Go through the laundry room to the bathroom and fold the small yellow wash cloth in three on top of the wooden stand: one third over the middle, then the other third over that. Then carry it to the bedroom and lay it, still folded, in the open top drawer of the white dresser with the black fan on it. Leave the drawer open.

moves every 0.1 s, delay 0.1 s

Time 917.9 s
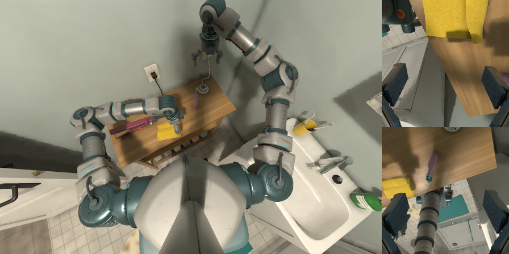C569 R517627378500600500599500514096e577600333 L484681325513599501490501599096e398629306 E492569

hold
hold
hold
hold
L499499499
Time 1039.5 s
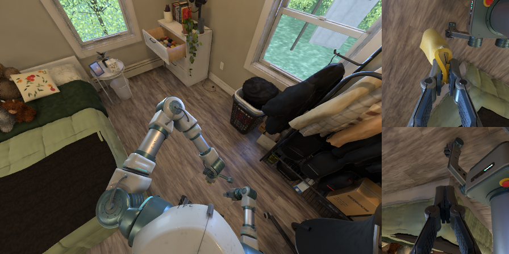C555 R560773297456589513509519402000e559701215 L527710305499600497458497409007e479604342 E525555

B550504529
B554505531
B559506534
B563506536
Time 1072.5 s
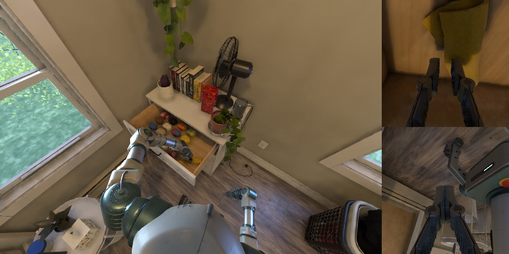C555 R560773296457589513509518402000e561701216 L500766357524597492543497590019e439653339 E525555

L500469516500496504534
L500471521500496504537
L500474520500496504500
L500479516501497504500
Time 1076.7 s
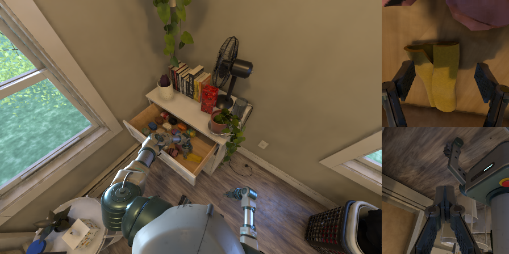C555 R560773296457589513509518402000e561701216 L496771374510599496543500590080e452659336 E525555

L506480489
L503487493
hold
hold
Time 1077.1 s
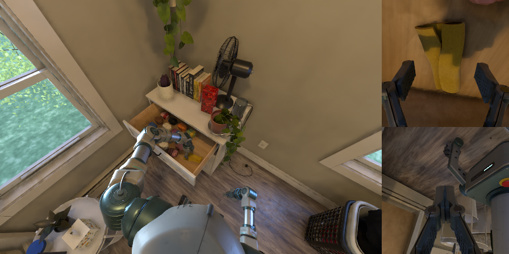C555 R560773296457589513509518402000e561701216 L498764371510599496543500590080e448651341 E525555

hold
L495502501497497502460
L489506504495493505460
L486509504494492506460
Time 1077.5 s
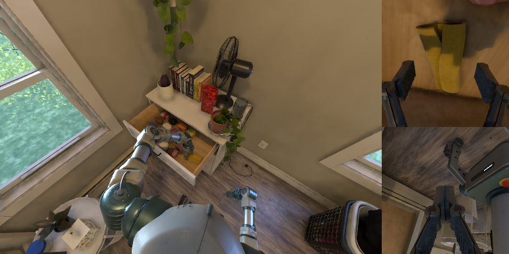C555 R560773296457589513509518402000e561701216 L498764371509599494541502591079e448652340 E525555

L489509504494493505460
L492509502496495503475
L497509500
L499509499
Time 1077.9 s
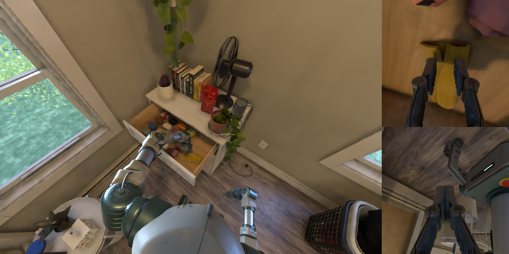C555 R560773296457589513509518402000e561701216 L493769373503599486531512594024e454659336 E525555

L499509499
L500509499
L500508499
L500505498
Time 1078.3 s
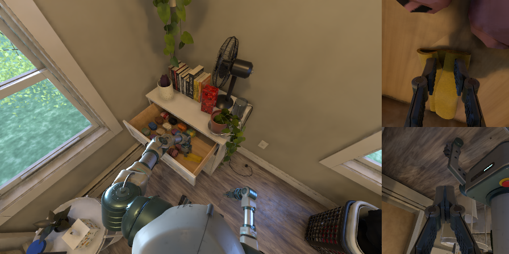C555 R560773296457589513509518402000e561701216 L492774373503599486531513594024e458664333 E525555

hold
hold
L500499499502500500493
L500499500504500499490
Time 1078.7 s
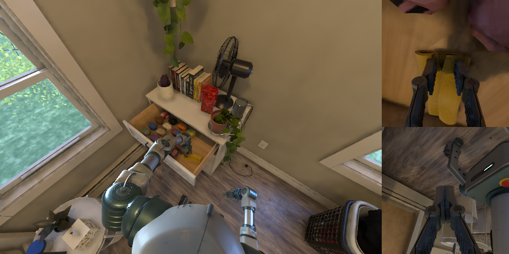C555 R560773296457589513509518402000e561701216 L492775373503599486531512594024e460666331 E525555

L500499500505500498500
L500499500505500498492
L501499501504500499493
L501499502
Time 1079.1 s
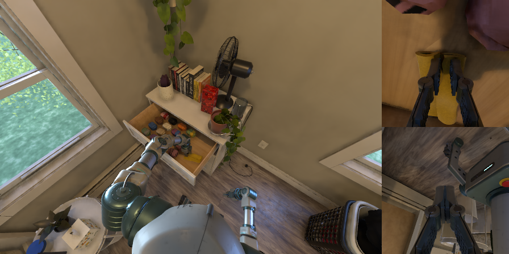C555 R560773296457589513509518402000e561701216 L493776374505600492531506595008e456663333 E525555

L501499503
L501499502
hold
hold
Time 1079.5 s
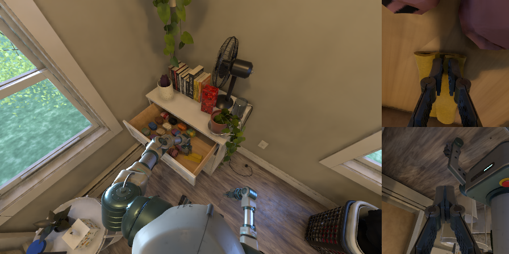C555 R560773296457589513509518402000e561701216 L493776376505600494531504595008e457664333 E525555

L500499499
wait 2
L500496499
L500493499
L500491499
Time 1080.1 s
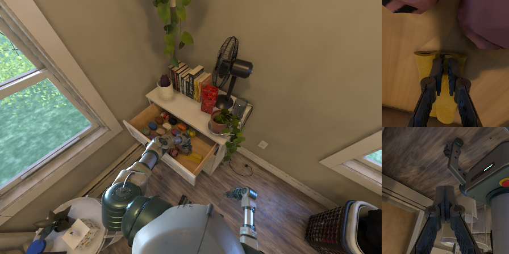C555 R560773296457589513509518402000e561701216 L493775376505600494531504595007e457664333 E525555

L499491498
L500490498501500500495
L500490498
L500490499
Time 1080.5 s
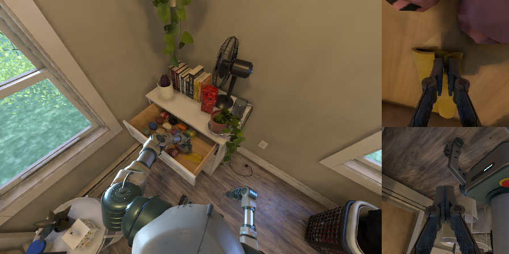C555 R560773296457589513509518402000e561701216 L493772375505600495531504595005e454660336 E525555

L500491499
L500494498
hold
hold
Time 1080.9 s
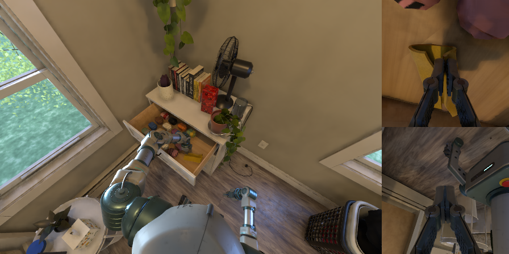C555 R560773296457589513509518402000e561701216 L493770375505600495531503595002e452657337 E525555

L500498499
hold
L500498499500500499500
L500497499
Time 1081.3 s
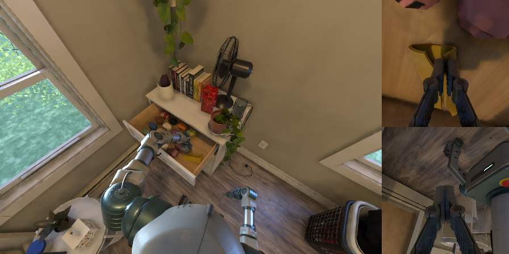C555 R560773296457589513509518402000e561701216 L493770375505600495531503595002e452657337 E525555

L500492498501500500500e499492504
L500486497502500500500
L499485495503500499500
L498487492504500498500
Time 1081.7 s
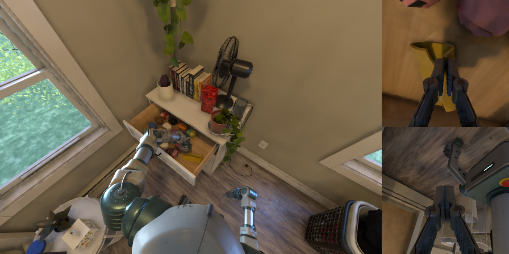C555 R560773296457589513509518402000e561701216 L493767375506600496531502595002e450654339 E525555

L498492490504500498500e486492503
L497497488504500499500e487497500
L496501486505500499500e489500499
L497503487505500498500e491501499
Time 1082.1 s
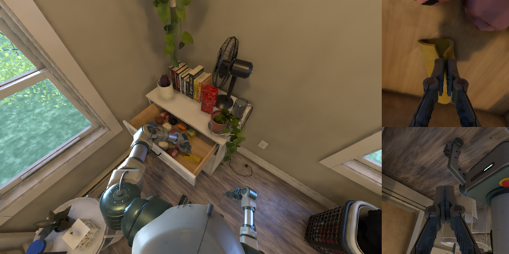C555 R560773296457589513509518402000e561701216 L492764372508600502531496595002e444649341 E525555

L497505488504500498500e492504498
L498505489503500498500e493506497
L499502493502500499500
hold
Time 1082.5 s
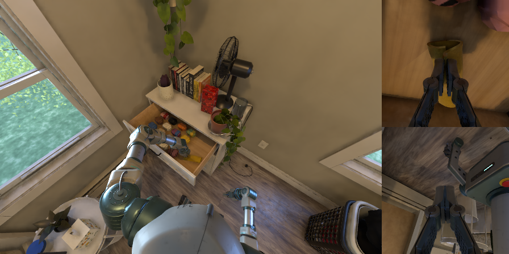C555 R560773296457589513509518402000e561701216 L491767367510599508531489594002e440649340 E525555

hold
hold
hold
L500498499501500500500
hold
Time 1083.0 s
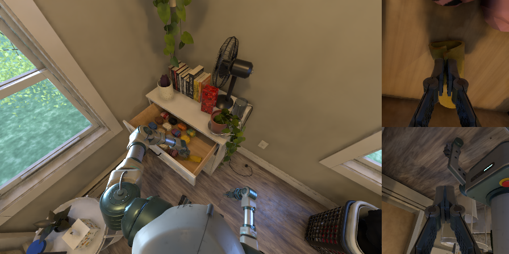C555 R560773296457589513509518402000e561701216 L491767366511599509531488594002e439650340 E525555

L500500499500498500500
L500504498500496500500
L500508497500494500500
L500508498501494500500
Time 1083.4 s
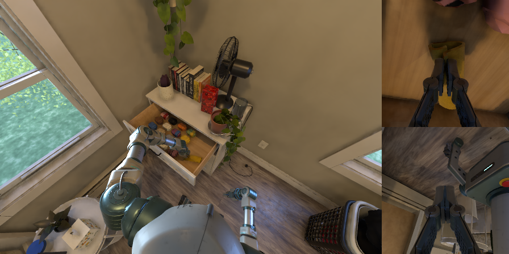C555 R560773296457589513509518402000e561701216 L491768366510599509528488595002e440651340 E525555

L500507499501495500500
L500508499501496500500
L500506497500496500500
L500503494500497500500
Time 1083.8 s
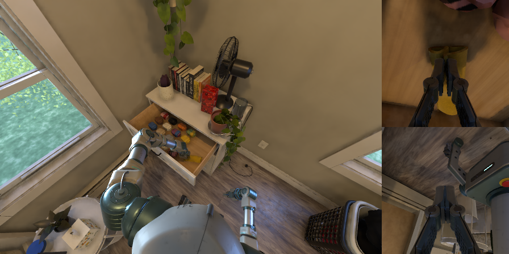C555 R560773296457589513509518402000e561701216 L491772366510599510521488597002e442654339 E525555

L499501491500497500500
L498500490
L498500491500498500500
hold
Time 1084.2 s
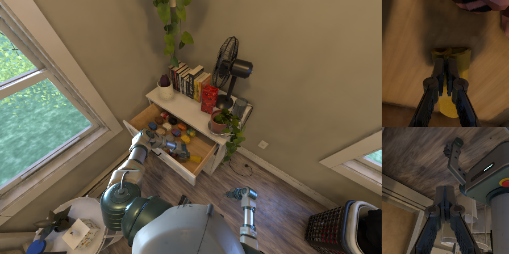C555 R560773296457589513509518402000e561701216 L490773364509599511517488598002e441655338 E525555

hold
hold
L499500498500500501513
hold
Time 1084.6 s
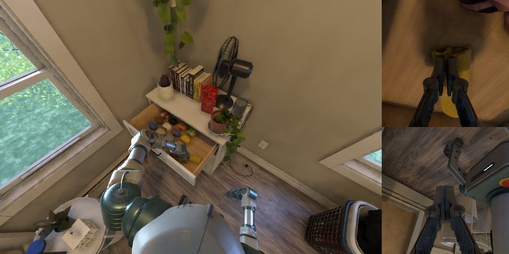C555 R560773296457589513509518402000e561701216 L490773363509599511516487598002e440655338 E525555

hold
hold
L499495497496500500500
L499492493491500501500
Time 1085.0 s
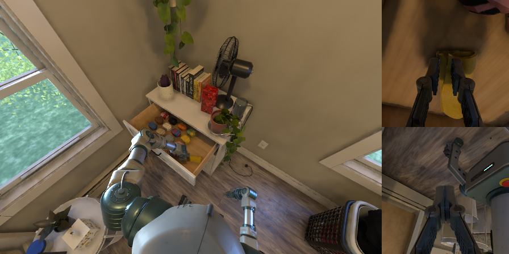C555 R560773296457589513509518402000e561701216 L490774362509599510516488598016e441655338 E525555

L500486493490500501500
L503480494493501500500
L506474498497502498507
L510471501499502497500
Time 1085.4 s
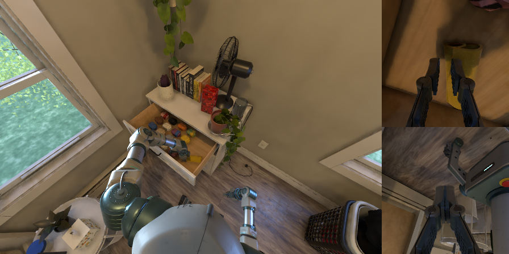C555 R560773296457589513509518402000e561701216 L490768360509600499517500599016e439652339 E525555

L517471503499502496529
L524472505498502496500
L530473506499503496533
L531473507499504496500e513490505
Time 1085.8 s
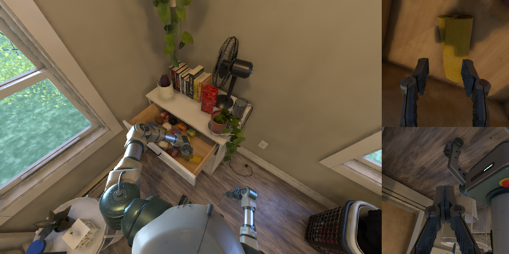C555 R560773296457589513509518402000e561701216 L498756362514599497520500598047e437646342 E525555

L528475506499503496527
L524478505499502496500
L516485502
L508492501500501499500
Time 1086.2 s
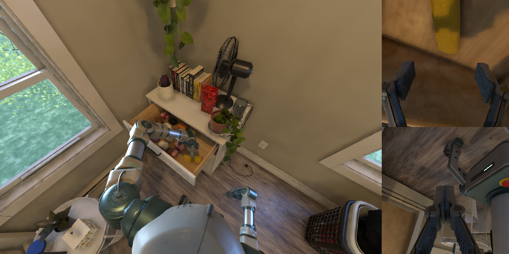C555 R560773296457589513509518402000e561701216 L509747365520598495524500597080e441642344 E525555

hold
hold
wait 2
L497485498
L494470497500501500500
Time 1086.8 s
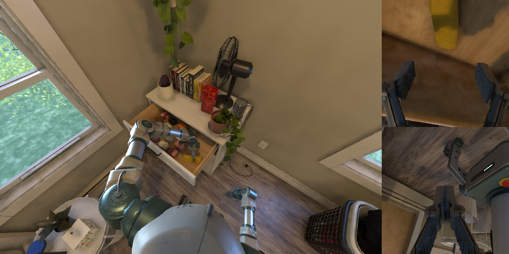C555 R560773296457589513509518402000e561701216 L510746365520598495525500597080e442641344 E525555

L492458497
L491453496500502500500
L488450495
L483451493499502500503e473471498
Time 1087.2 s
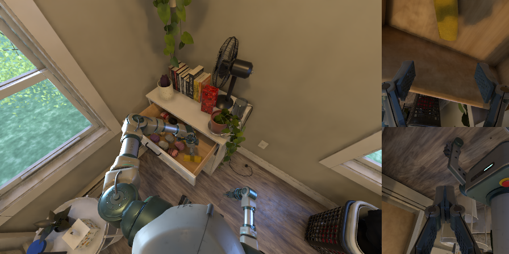C555 R560773296456589513509518402000e561701216 L507731364520598495527499596080e433631345 E525555

L477454490499503501500e470470495
L472458487500504502505
L468462485500505503500
L465465484500505503503
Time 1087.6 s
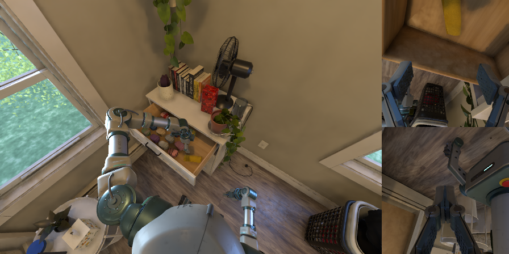C555 R560773296456589513509518402000e561701216 L498711361519598495530499595086e419619343 E525555

L465466484500505503500
L466467484500505503500
L472473486500504503500
L479480489500503502500
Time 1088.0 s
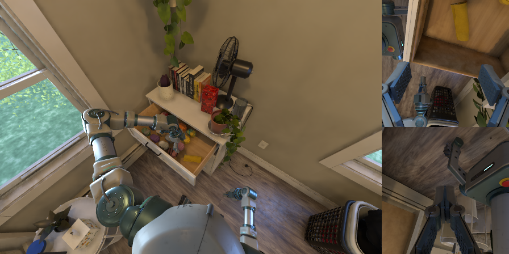C555 R560773296456589513509518402000e561701216 L483697355515599495537499593089e404613334 E525555

L489489494
hold
L501498499
hold
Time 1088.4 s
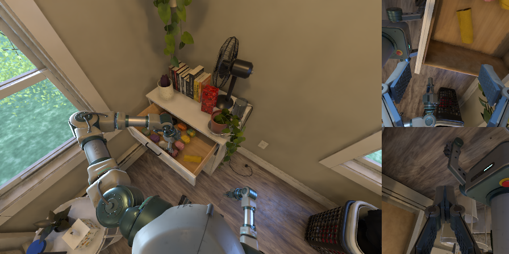C555 R561773296457589513509518402000e562701216 L477692353514599495540499592089e398612330 E525555

L500498498500500501500
hold
hold
hold
